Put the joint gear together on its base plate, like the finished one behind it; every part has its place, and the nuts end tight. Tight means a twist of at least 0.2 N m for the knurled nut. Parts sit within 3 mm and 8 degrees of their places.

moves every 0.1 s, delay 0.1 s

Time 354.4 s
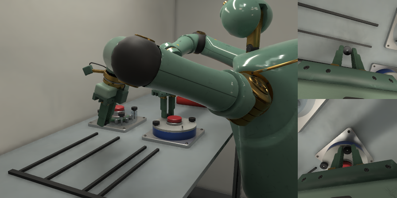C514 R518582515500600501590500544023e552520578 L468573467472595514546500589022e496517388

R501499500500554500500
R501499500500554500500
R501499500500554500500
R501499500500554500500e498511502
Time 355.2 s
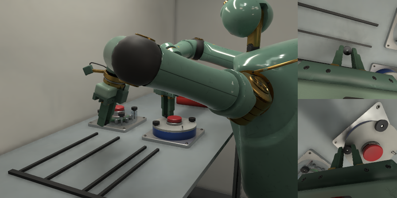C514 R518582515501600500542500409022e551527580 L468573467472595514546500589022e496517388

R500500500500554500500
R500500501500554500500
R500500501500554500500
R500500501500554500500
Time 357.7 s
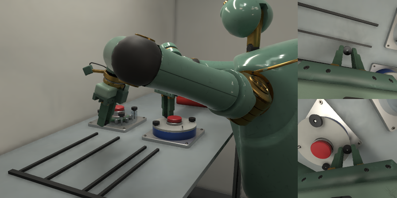C514 R518582516499600500448500585023e547548578 L468573467472595514546500589022e496517388

hold
hold
R500500500500501500517
hold
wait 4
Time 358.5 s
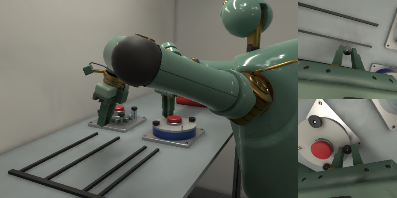C514 R518582516499600500449500586023e547548578 L468573467472595514546500589022e496517388

hold
R501499499
R501496499500500500470
R500489500
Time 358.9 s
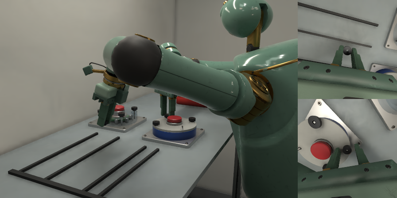C514 R518582516499600500449500586040e547547578 L468573467472595514546500589022e496517388

R500481500
R501471499
R503466502500498501500
R506474507501493500500
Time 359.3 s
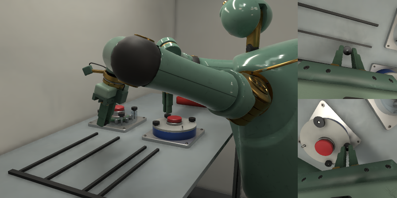C514 R518573515499600500448500586009e547540578 L468573467472595514546500589022e496517388

R508483514501489500500
R510491518500486500500
R511497519500484500500
R511499520500483500500
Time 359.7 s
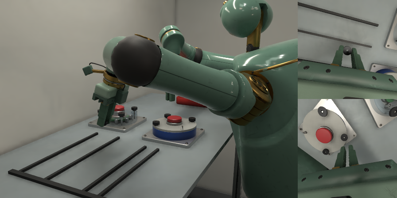C514 R521567522499600500434499575009e552536584 L468573467472595514546500589022e496517388

R511499520500483500500
R512498519500483499500
R512498519501483499500
R511498520501483500500
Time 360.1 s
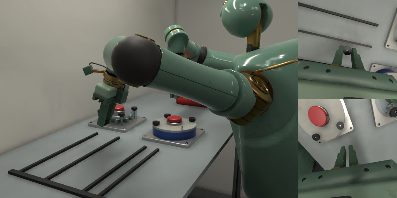C514 R525567530499600499417500556009e559534591 L468573467472595514546500589022e496517388

R511499520500483500500
R512499519500484500500
R512499518500484500500
R512499519500483500500
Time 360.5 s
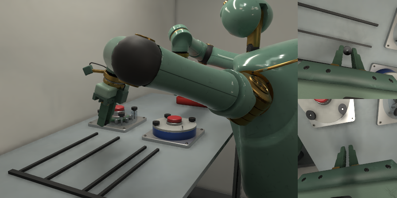C514 R530566538499600499406499534009e568533598 L468573467472595514546500589022e496517388

R511499519500483500500
R510499519501484500500
R510498519501484499500
R511498519500483499500
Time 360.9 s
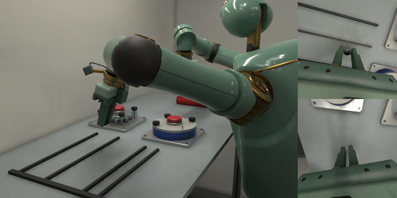C514 R534566547499600499400499509009e577531604 L468573467472595514546500589022e496517388

R512499520500483500500
R513498520500483500500
R512498518500484500500
R510499516501485500500
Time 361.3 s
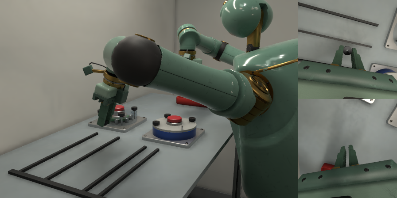C514 R539566555500600499401500484009e587530608 L468573467472595514546500589022e496517388

R509499515501487500500
R508498513500489500500
R507499510500491500500
R505499508500494500500
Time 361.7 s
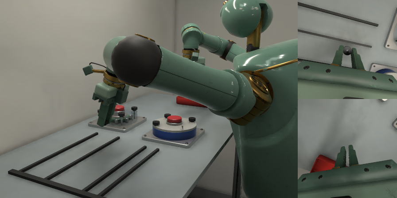C514 R543565561500600499406499466009e594530610 L468573467472595514546500589022e496517388

R503499505500496500500
hold
hold
hold
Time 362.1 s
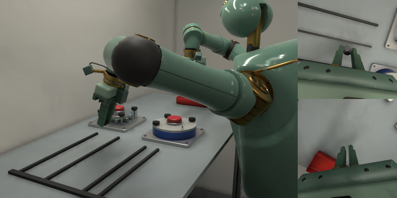C514 R544565563500600499408499461009e596530610 L468573467472595514546500589022e496517388

hold
L500500500
Re500499499 Le500499500
R500500500e501497499 Le500496500
Re502495498 L501500499e501493500
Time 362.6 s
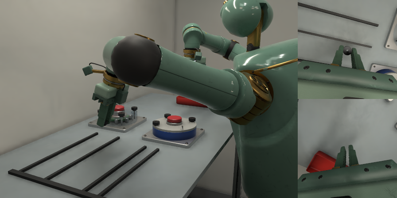C514 R543565563500600499408500461009e596529610 L467573467472595514546500589022e496516388

Re503494498 Le501492500
Re504492498 Le501491501
R501501500e504491497 Le501489501
Re505491497 Le501488502
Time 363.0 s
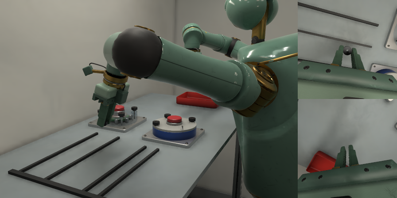C514 R543566563500600499408500461009e598526609 L467573466472595514546500589022e497512389

Re505490497 L501500500e501487502
Re505490497 Le501488502
Re504490496 Le501488502
R500500499e504488496 Le502487502
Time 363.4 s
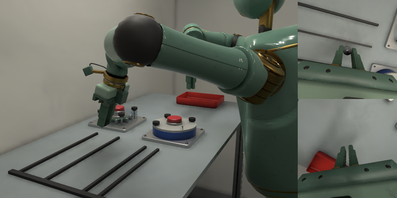C514 R543566563500600499408500461009e600521608 L467573467472595514546500589022e497506390

Re504489496 Le502488502
Re504489496 Le501488503
Re504489496 Le502487503
Re504489496 Le502488503
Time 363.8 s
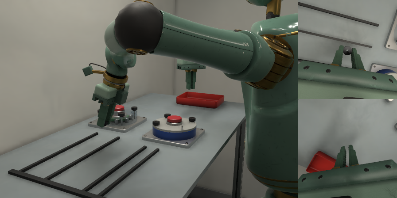C514 R543566563500600499408500461009e602516606 L468573467472595514546500589022e498501391

R501499500e504489496 Le502488503
Re504488496 Le502487504
Re503489496 L501499499e502488504
Re503489496 L501498500e502488503
